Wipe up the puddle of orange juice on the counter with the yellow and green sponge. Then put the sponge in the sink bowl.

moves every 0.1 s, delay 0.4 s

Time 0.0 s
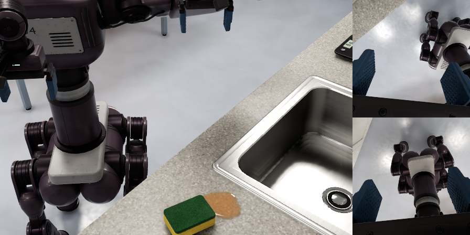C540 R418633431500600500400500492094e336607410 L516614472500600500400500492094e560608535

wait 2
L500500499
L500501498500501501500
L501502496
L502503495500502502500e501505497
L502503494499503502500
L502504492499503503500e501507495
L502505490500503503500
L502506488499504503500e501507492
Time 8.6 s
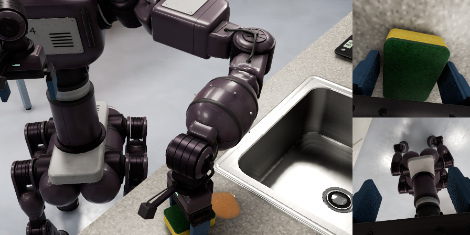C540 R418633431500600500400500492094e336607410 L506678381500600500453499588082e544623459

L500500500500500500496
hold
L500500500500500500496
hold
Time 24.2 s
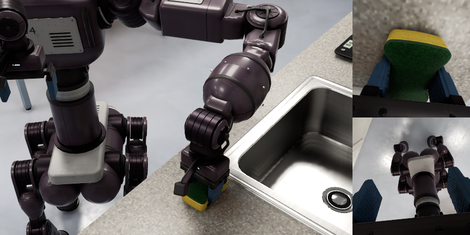C540 R418633431500600500400500492094e336607410 L514679401500600500424500565050e554616477

L492502507
L492501507
L492501506
L493501506
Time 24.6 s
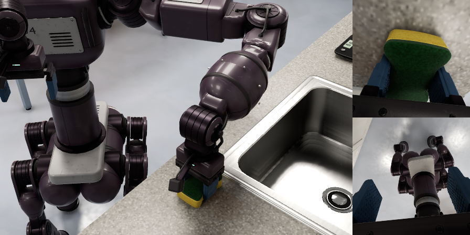C540 R418633431500600500400500492094e336607410 L512679403500600500424500565050e554616477

L493501505e500497500
L495501504
hold
hold
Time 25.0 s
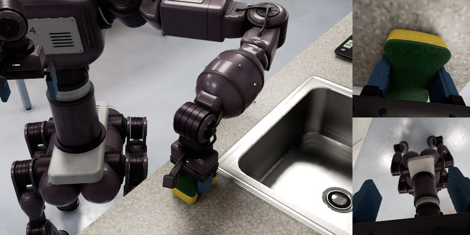C540 R418633431500600500400500492094e336607410 L509679406500600500424500565050e554616478

hold
hold
hold
hold
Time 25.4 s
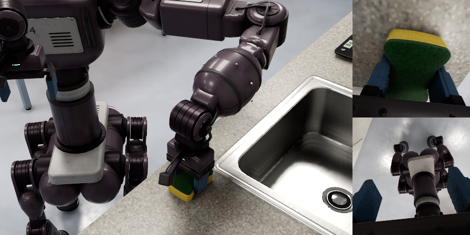C540 R418633431500600500400500492094e336607410 L507678407500600500424500565050e554615478

hold
hold
hold
hold
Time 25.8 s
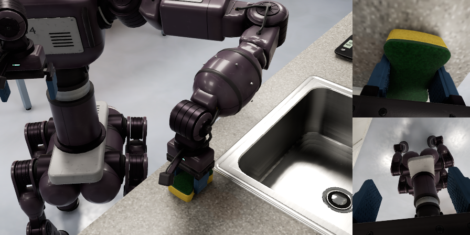C540 R418633431500600500400500492094e336607410 L507678407500600500424500565050e554615478

hold
hold
hold
hold
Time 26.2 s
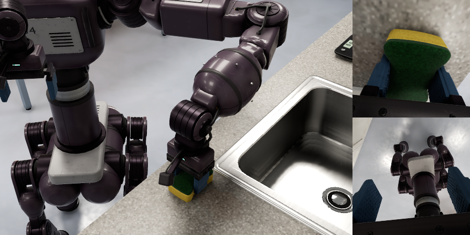C540 R418633431500600500400500492094e336607410 L507678407500600500424500565050e554615478

hold
hold
hold
hold
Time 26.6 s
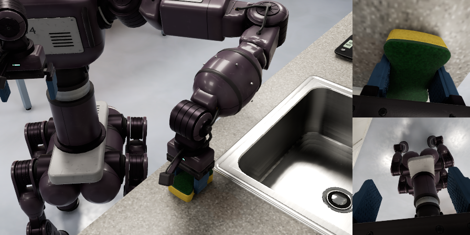C540 R418633431500600500400500492094e336607410 L507678407500600500424500565050e554615478

hold
hold
hold
hold
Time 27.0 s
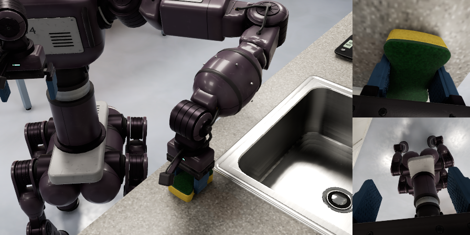C540 R418633431500600500400500492094e336607410 L507678407500600500424500565050e554615478

hold
hold
hold
hold
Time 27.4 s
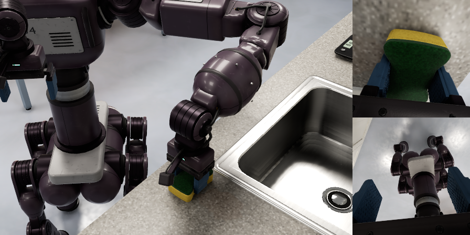C540 R418633431500600500400500492094e336607410 L507678407500600500424500565050e554615478

hold
hold
hold
hold
